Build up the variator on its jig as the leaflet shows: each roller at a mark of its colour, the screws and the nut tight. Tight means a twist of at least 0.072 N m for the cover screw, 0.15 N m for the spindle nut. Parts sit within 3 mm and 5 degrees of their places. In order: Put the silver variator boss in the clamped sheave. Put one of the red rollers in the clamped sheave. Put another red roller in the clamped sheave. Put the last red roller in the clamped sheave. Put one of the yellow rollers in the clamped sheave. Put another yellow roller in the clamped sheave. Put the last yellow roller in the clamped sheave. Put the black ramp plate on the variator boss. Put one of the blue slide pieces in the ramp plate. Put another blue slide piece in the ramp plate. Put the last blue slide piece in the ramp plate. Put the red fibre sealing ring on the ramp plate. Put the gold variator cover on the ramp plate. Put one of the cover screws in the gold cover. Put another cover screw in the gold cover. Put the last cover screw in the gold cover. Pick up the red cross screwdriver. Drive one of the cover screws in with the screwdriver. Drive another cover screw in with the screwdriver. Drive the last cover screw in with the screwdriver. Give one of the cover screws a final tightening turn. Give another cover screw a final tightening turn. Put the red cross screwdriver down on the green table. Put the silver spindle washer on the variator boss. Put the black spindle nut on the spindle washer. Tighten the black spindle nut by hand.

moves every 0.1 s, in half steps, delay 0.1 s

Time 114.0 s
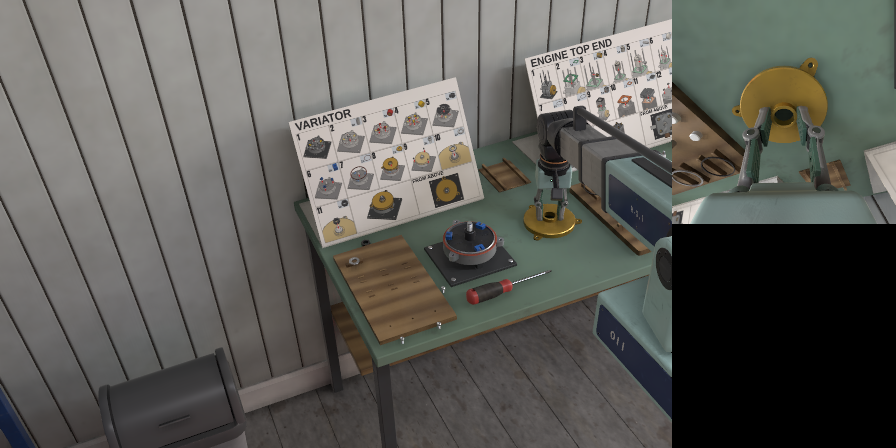C538 R593777595500600500401500511033e596713572

R474424488
R445406473500502500500
R415404459500504500500
R391412446500506500500
R379426439500508500500
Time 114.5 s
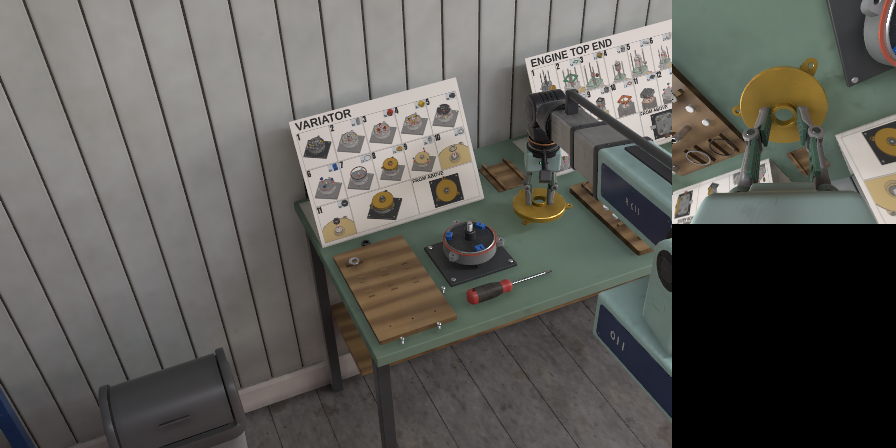C538 R583760591500600500401500512033e589700568

R371444436500508500500
R367456433498506501500
R367470433498506501500
R374484437
R397504448501504502500
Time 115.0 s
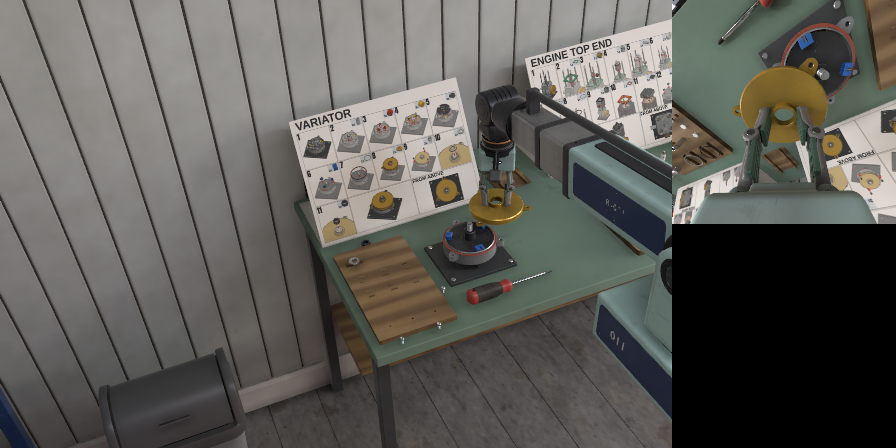C538 R556750577501600500401501517033e567690555

R424516462
R458518478
hold
hold
hold
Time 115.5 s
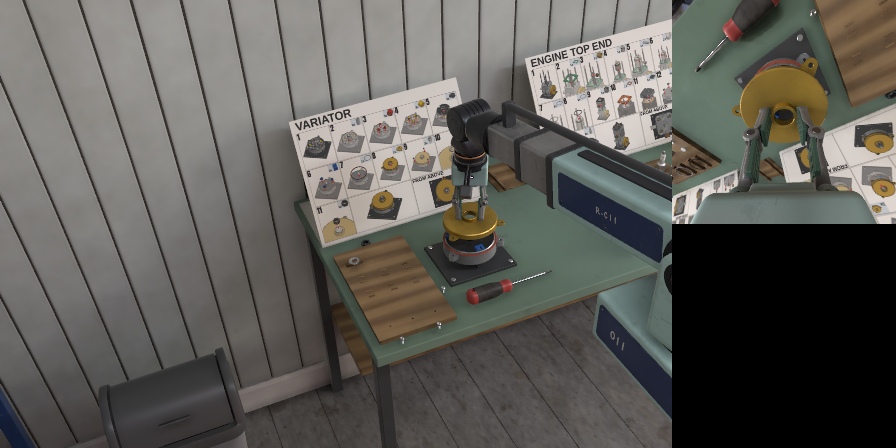C538 R543752570500600500402500518033e554691548

hold
R500504500
R500508500
R500512500
R500514500
R500514500
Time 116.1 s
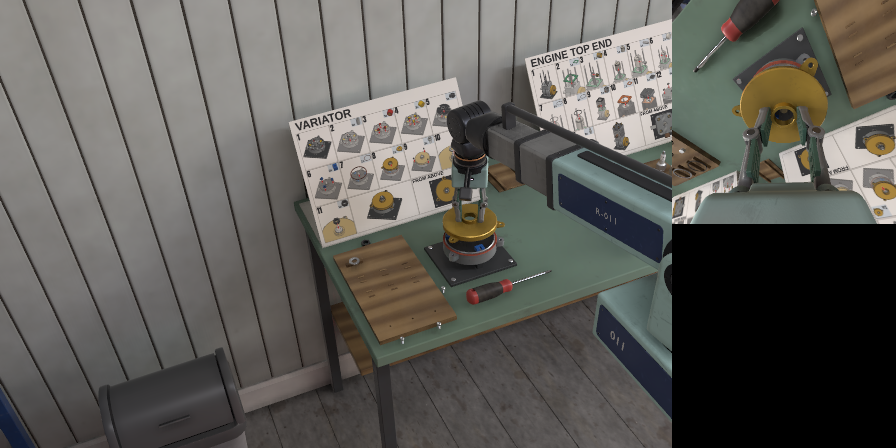C538 R543753570500600500402500518033e555692548

R500514500
R500514500
R500514500
R500514500
R500512500
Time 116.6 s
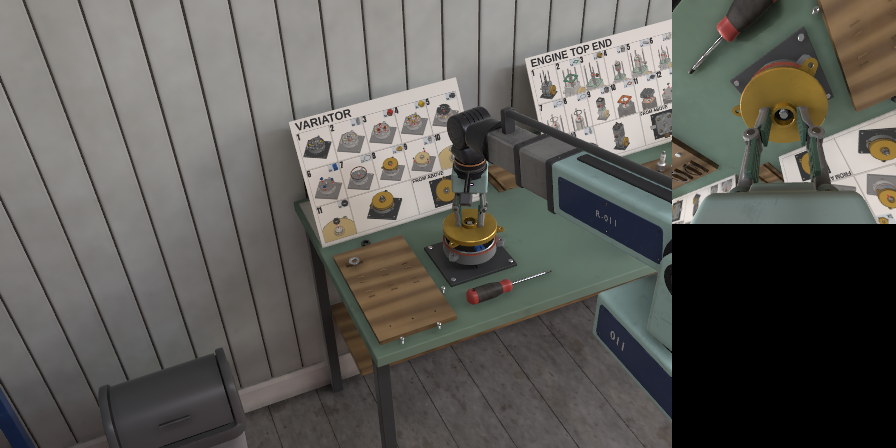C538 R543757570500600500402500518033e554695548

R500512500
R500512500
R500514500
R500514500
R500514500
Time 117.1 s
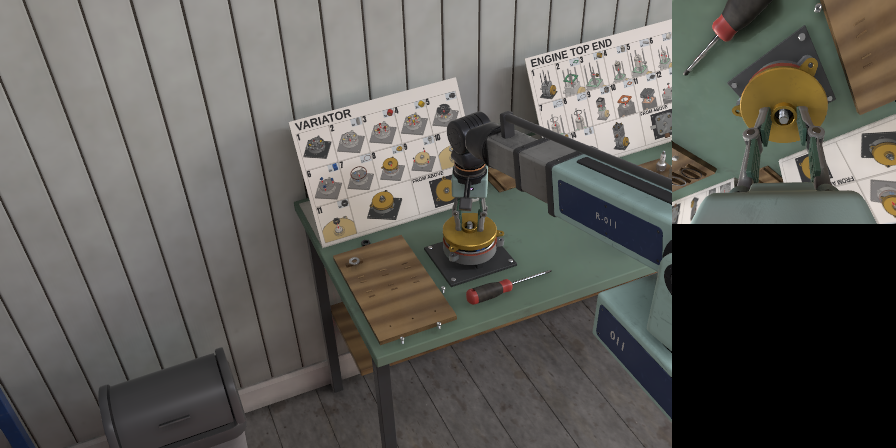C538 R543760570500600500402500518033e554698548

R500514500
R500514500
R500510500
R500506500
hold
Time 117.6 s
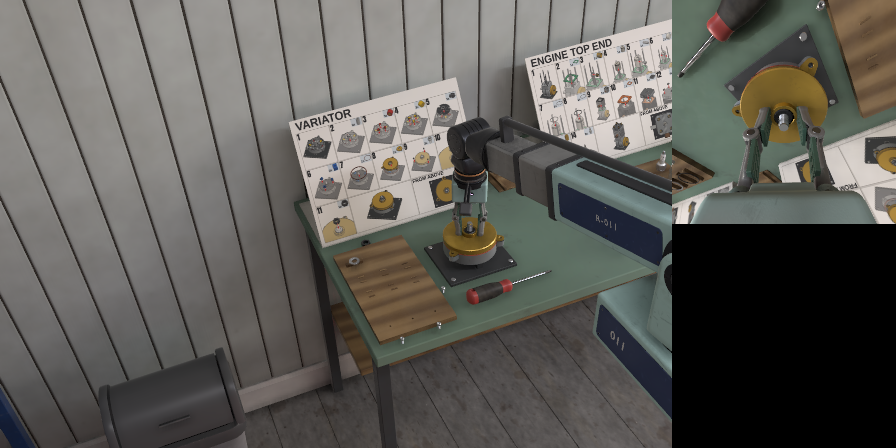C538 R543763570500600500402500518033e554700548

hold
R500502500500500500515
R500502500500500500509
hold
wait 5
R500486500
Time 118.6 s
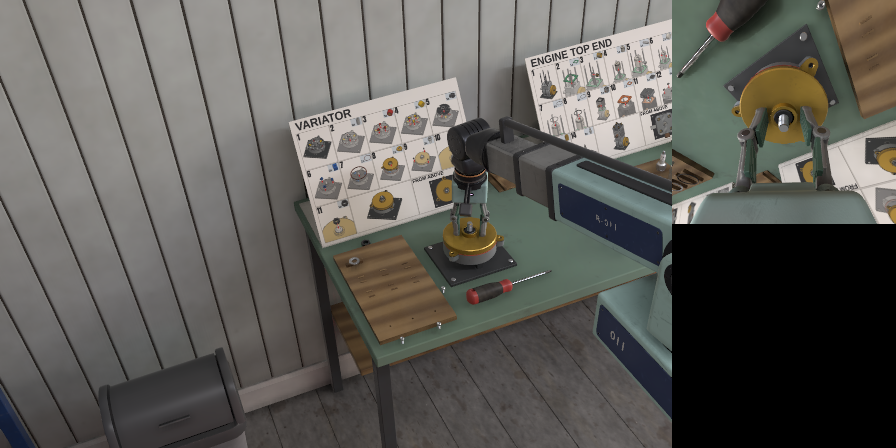C538 R543763570500600500402500518042e554701548

R497472495500504500500
R482464471500522500500
R462466441500548500500
R443486410499582498500
R432508393500608500500
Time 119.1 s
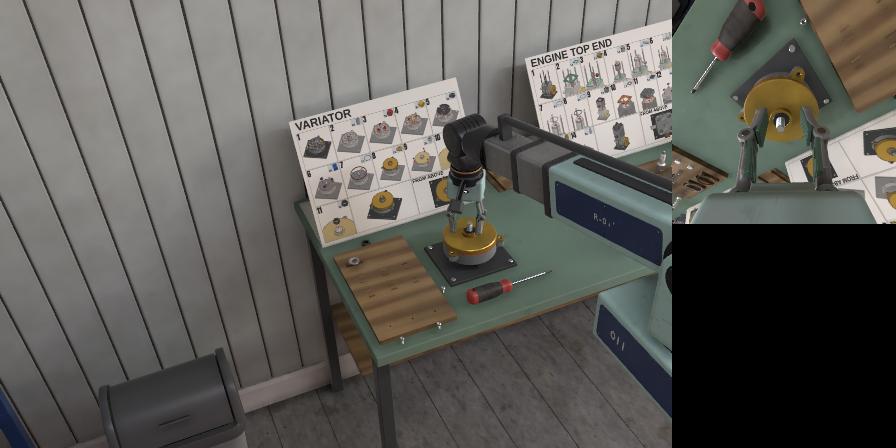C538 R540758565500600500406500534042e553697545

R433540395500620500500
R442566408500618500500
R460578437498594501500
R478574464498566501500
R490550485499536503500
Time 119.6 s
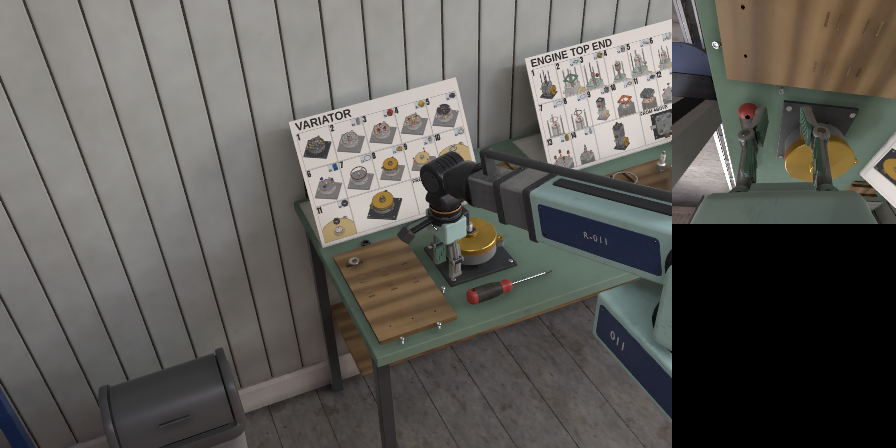C538 R528768546501600500457500590042e543703527

hold
R499508498
hold
hold
R500514500500500500475
R501526502
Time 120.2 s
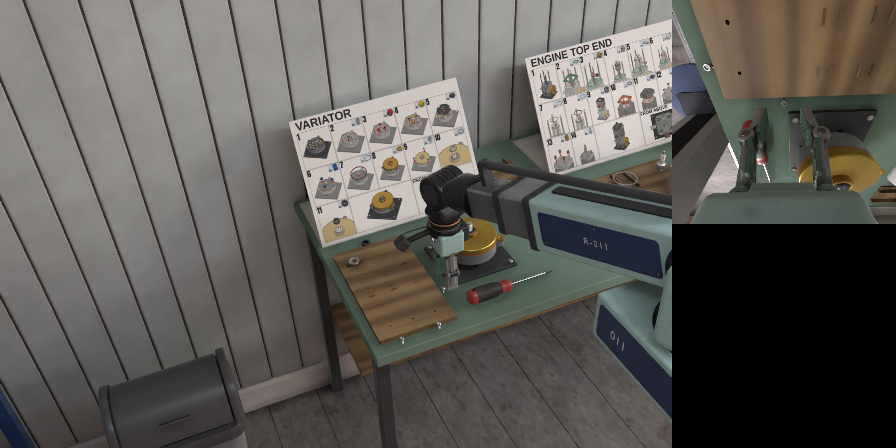C538 R527773544500600500467500594042e542708525

R501532502
R501528502
hold
hold
hold
